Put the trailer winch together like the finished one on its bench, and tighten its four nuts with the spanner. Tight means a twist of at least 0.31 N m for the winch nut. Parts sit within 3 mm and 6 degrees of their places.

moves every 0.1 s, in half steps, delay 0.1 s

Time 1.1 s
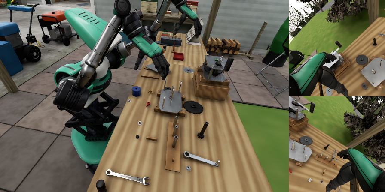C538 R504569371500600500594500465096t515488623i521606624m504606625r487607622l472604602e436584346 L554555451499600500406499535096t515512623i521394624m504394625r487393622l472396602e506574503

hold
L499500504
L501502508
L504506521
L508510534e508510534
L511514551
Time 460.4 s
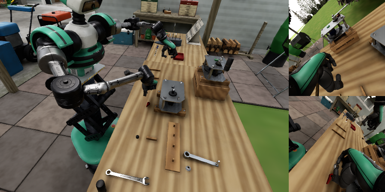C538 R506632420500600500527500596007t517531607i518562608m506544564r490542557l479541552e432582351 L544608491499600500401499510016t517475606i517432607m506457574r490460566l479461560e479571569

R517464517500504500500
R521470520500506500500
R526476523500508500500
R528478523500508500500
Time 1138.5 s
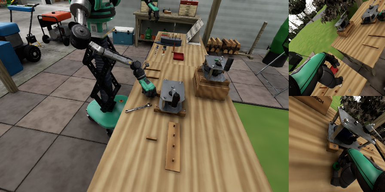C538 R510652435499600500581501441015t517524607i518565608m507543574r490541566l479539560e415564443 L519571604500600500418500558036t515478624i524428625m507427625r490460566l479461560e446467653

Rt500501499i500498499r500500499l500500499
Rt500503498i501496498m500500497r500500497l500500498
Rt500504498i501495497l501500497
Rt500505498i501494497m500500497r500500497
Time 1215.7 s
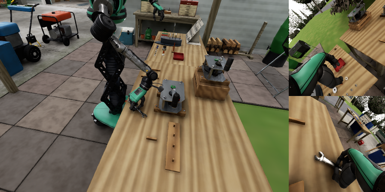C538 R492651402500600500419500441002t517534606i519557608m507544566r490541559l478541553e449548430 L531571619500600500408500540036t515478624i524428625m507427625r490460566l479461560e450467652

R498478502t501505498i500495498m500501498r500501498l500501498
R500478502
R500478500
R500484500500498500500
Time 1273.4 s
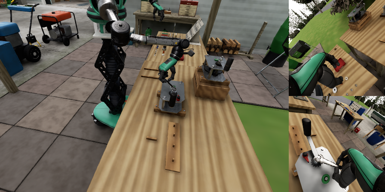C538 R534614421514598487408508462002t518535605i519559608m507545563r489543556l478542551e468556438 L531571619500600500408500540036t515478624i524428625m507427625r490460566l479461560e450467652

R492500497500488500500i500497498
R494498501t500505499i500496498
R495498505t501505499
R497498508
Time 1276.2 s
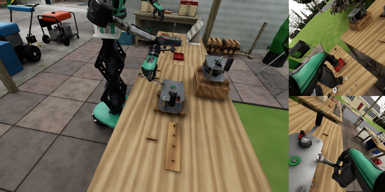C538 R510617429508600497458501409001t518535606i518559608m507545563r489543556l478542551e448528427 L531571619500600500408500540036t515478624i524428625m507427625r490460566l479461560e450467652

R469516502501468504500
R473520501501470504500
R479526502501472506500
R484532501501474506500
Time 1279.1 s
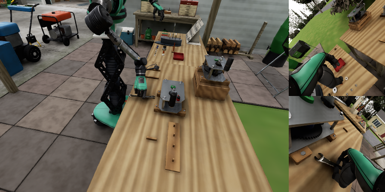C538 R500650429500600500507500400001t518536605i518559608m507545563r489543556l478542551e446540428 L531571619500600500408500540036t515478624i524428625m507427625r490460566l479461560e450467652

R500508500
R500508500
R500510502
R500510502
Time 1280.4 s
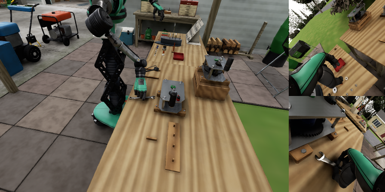C538 R500652429500600500507500400002t518535605i518559608m507545563r489543556l478542551e446543428 L531571619500600500408500540036t515478624i524428625m507427625r490460566l479461560e450467652

Rt500499500i500501500
Rt500498500
R500500500t500497500i500502500
Rt500497500i499503500
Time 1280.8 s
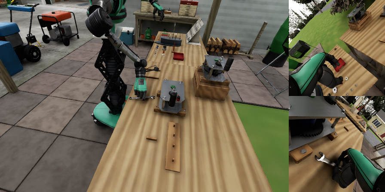C538 R500652429500600500507500400003t518534605i518560608m507545563r489543556l478542551e446542428 L531571619500600500408500540036t515478624i524428625m507427625r490460566l479461560e450467652

Rt500497501i499504500m500499504r500498503l501498502
Rt500497501m500499506r500499503l500499503
Rm500500506r500498507l501498505
Rm499500506l500499504
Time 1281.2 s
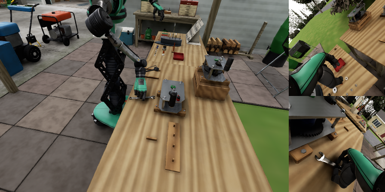C538 R500652429500600500507500400009t518530606i517564608m507544568r490541560l478540554e446543428 L531571619500600500408500540036t515478624i524428625m507427625r490460566l479461560e450467652

R500500500500498500500m499499505r500500504
R498500498500492500500r500500502l500500502
R499500496500488500500m500500502r500500502
R498498498l501500502
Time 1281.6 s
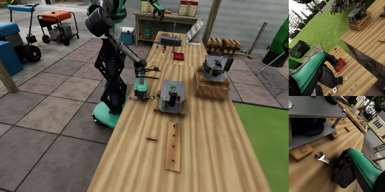C538 R500652429500600500512500401009t518530606i517565608m506543573r490541565l478540558e446542428 L531571619500600500408500540036t515478624i524428625m507427625r490460566l479461560e450467652

R500498500502496500500
hold
Rl500499501
hold
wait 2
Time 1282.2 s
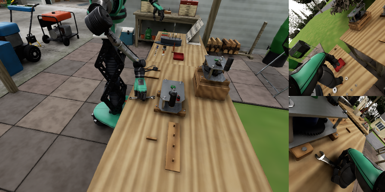C538 R500652429500600501514501401009t518530606i517565608m506543574r490541566l478539560e446541428 L531571619500600500408500540036t515478624i524428625m507427625r490460566l479461560e450467652

R502500498
hold
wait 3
R500502500
hold
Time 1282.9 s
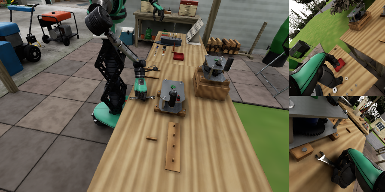C538 R500652429500600501514501401009t518530606i517565608m506543574r490541566l478539560e446541428 L531571619500600500408500540036t515478624i524428625m507427625r490460566l479461560e450467652

R500504500
Rt500503500i501497500
Rt500505500i501495500
R500502502500500500500
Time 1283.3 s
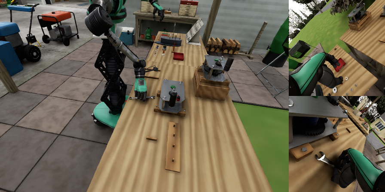C538 R500653428500600500514500401007t518531606i518563607m506543574r490541566l478539560e446541428 L531571619500600500408500540036t515478624i524428625m507427625r490460566l479461560e450467652

Ri500495500
Ri500496500
Rt500497500i499500500
R498502502t500500499i500498499m500500499r500500499l501501499
Rt500502498m500500497r500500497l501500497
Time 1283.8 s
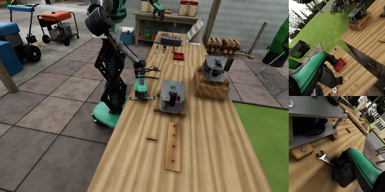C538 R500653428500600500514500401003t518533606i518559608m506543574r490541566l478539560e446541428 L531571619500600500408500540036t515478624i524428625m507427625r490460566l479461560e450467652

Rt500504499i501496499l501500497
Rm500500497r500500497
Rm500500497r500500497l500500498
Ri500496499m500500497l500500498
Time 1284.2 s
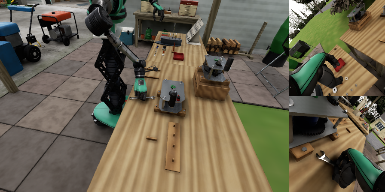C538 R500653429500600500514500401002t518534606i519558607m506544570r490541562l479539557e446541428 L531571619500600500408500540036t515478624i524428625m507427625r490460566l479461560e450467652

R500502500m500500497r500501497l500501498
hold
hold
R500496500t500503499m500501499r500501499l500501499
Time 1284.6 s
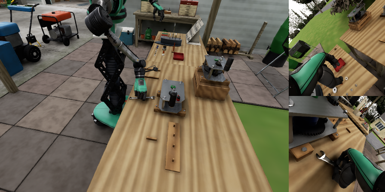C538 R500653428500600500514500401002t518534606i518558607m506544567r490541559l479540554e446541428 L531571619500600500408500540036t515478624i524428625m507427625r490460566l479461560e450467652

R500490500
R500482500
R500478500t500505498i501495498m500500499r500500499l500500499
R500478500
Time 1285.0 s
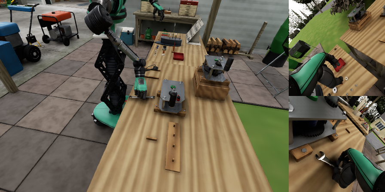C538 R500650429500600500514501401002t518534606i518557608m506544566r490542558l478541553e446538428 L531571619500600500408500540036t515478624i524428625m507427625r490460566l479461560e450467652

R500480500m500500498r500501498l500501498
R500478500
R500478500
R500482498
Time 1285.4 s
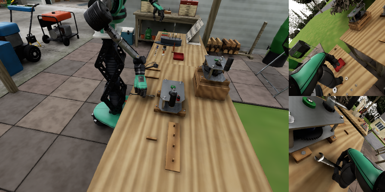C538 R500646429500600500514500401001t517534607i519556608m506544564r490543557l478542551e446536427 L531571619500600500408500540036t515478624i524428625m507427625r490460566l479461560e450467652

R500488500502500498500
R500486502504500499500
R499482504507500497500
R499474504511500498500
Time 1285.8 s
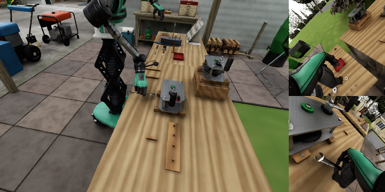C538 R500643429501600502514502401001t517534607i519556608m506544564r490543557l478542551e446532427 L531571619500600500408500540036t515478624i524428625m507427625r490460566l479461560e450467652

R498470502513500496500
R500464502513500496500
R501464504513500496500
R505464507511500496500t502506497m500501499r500500499
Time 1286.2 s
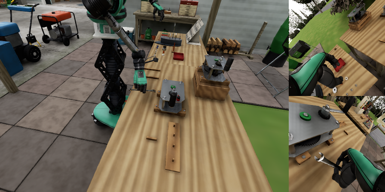C538 R500637430503599511514510401001t517534607i519556608m506544564r490543557l478542551e447522427 L531571619500600500408500540036t515478624i524428625m507427625r490460566l479461560e450467652

R505464505511500496500
R507464507511500498500
R509464506511498498500
R511466508511498498500
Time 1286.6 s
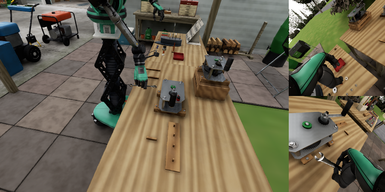C538 R502629432506598519514518403002t518534607i519556607m506545563r490543556l478542551e447510428 L531571619500600500408500540036t515478624i524428625m507427625r490460566l479461560e450467652

R511466508509500498500
R512468510509500498500
R514472511509500498500
R518478511507498497500
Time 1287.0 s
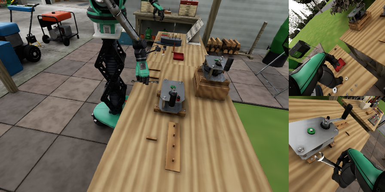C538 R504623434507597524515523404002t518534607i519556607m506545563r490543556l478542551e446505430 L531571619500600500408500540036t515478624i524428625m507427625r490460566l479461560e450467652

R522484514504498499500
R526492513
R528496511502498500500
R525502509
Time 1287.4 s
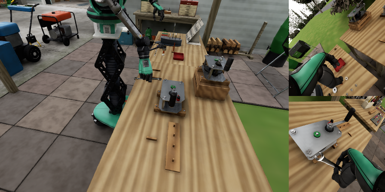C538 R509620436508596527516525405002t518534607i519556607m506545563r490543556l478542551e446505430 L531571619500600500408500540036t515478624i524428625m507427625r490460566l479461560e450467652

R519502506
R512504502
R508502499
hold
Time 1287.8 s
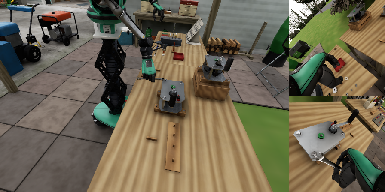C538 R512621437508596528517526405002t518534607i519556607m506545563r490543556l478542551e447509429 L531571619500600500408500540036t515478624i524428625m507427625r490460566l479461560e450467652

hold
R500498500
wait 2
R500500500502500500500
R500500500506498501500
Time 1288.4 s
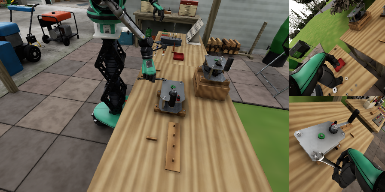C538 R513621437508596528517526405002t518534607i519556607m506545563r490543556l478542551e447509429 L531571619500600500408500540036t515478624i524428625m507427625r490460566l479461560e450467652

R502500500508498501500
R502500500508498501500
R502502502508500501500
R500502502508500503500
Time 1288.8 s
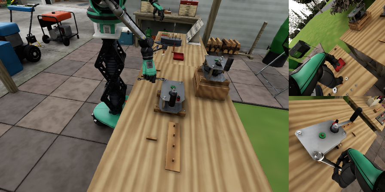C538 R513621437506594533518531407002t518534607i519556607m506545563r490543556l478542551e447509429 L531571619500600500408500540036t515478624i524428625m507427625r490460566l479461560e450467652

R502500502508498503500
R502500500508498501500
R502500500506500501500
R502500500504500501500t501506496i500497499
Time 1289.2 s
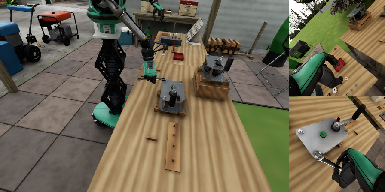C538 R513622438504592538517537409002t518534607i519556607m506545563r490543556l478542551e447509429 L531571619500600500408500540036t515478624i524428625m507427625r490460566l479461560e450467652

R504500501
R506500499502500500500
R506500499
R507500497
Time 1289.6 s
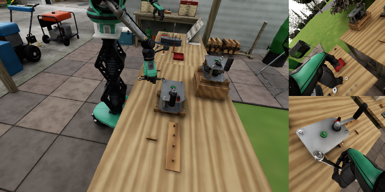C538 R514622438504592539517538409002t518534607i519556607m506545563r490543556l478542551e447510428 L531571619500600500408500540036t515478624i524428625m507427625r490460566l479461560e450467652

R506500499
R508500499
R506498501
R506498499
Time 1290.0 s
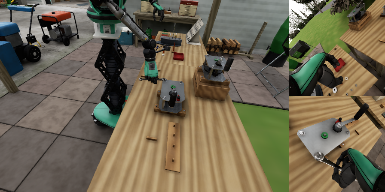C538 R515622438504592540517538409002t518534607i519556607m506545563r490543556l478542551e447512428 L531571619500600500408500540036t515478624i524428625m507427625r490460566l479461560e450467652

R506498499
R508500499
R508500499
R506500499
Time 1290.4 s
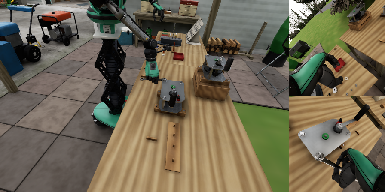C538 R517622438504592539517538409002t518534607i519556607m506545563r490543556l478542551e447513428 L531571619500600500408500540036t515478624i524428625m507427625r490460566l479461560e450467652

R504500501
hold
hold
hold
R500498502500504500500
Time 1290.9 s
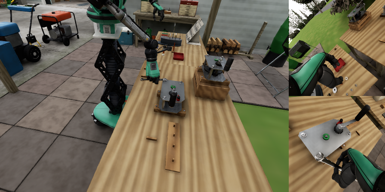C538 R517622438504592539517538409002t518534607i519556607m506545563r490543556l478542551e447514428 L531571619500600500408500540036t515478624i524428625m507427625r490460566l479461560e450467652

R499498508500510500500
R498498512500516500500
R499500514500520500500
R500500512500520500500
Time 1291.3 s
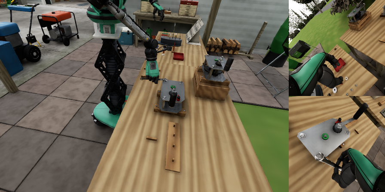C538 R517622439507592539512538408002t518534607i519556607m506545563r490543556l478542551e447514428 L531571619500600500408500540036t515478624i524428625m507427625r490460566l479461560e450467652

R500500512500518500500
R499498514500518500500
R499498514500518500500
R501500514500518500500
